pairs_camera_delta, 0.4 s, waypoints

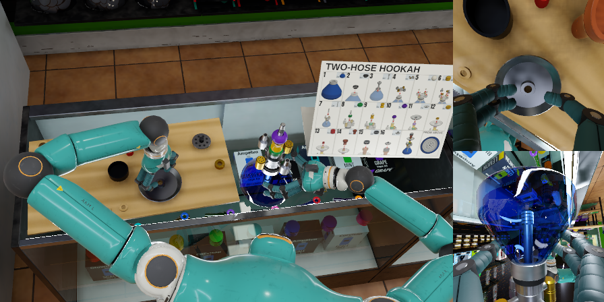R 131 61 1281, -89 -5 45, -31 80 -51, 88, tips 0 -52 146, 12 59 147, -12 46 147. L -190 75 1296, -7 53 85, 65 -62 44, 40, tips 0 32 133, 12 -24 130, -12 -25 130. Base. Camera 1190, 7 -53 -84

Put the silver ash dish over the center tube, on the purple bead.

R: position x=-1 y=+6 z=+8 rotation rx=-0.6 ry=+0.3 rz=-0.6 grip=-15 thumb thumb_x=+0 thumb_y=+23 thumb_z=-1 index index_x=+0 index_y=-18 index_z=+1 middle middle_x=+0 middle_y=-18 middle_z=-2 | L: position x=-1 y=+0 z=+2 rotation rx=-0.1 ry=+0.3 rz=+0.4 grip=-5 thumb thumb_x=+0 thumb_y=-6 thumb_z=-3 index index_x=+0 index_y=-1 index_z=+0 middle middle_x=+0 middle_y=-1 middle_z=+0 | base forward=+0 left=+0 turn_left=+0.0
